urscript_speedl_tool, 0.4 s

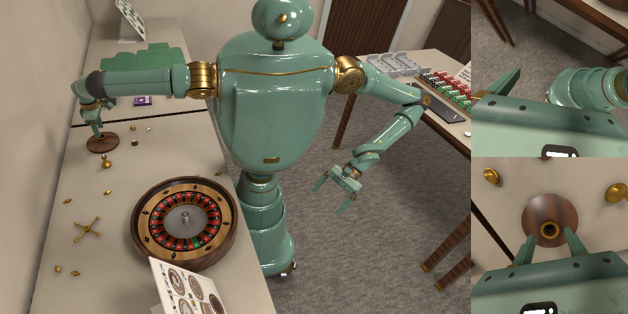R -581 837 1048, 0 100 0, 16 0 -99, 58. L 358 860 694, -54 77 -34, -53 0 85, 110. Base. Camera 1754, 2 68 73, 100 -3 0

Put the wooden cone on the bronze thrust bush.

speedl(in_tool([-0.001, 0.000, 0.009, 0.00, 0.00, 0.00]), a=5) # right
rq_move(122) # right
speedl(in_tool([0.000, 0.000, 0.000, 0.00, 0.00, 0.00]), a=5) # left
rq_move(0) # left
set_base([0.000, 0.000, 0.000])
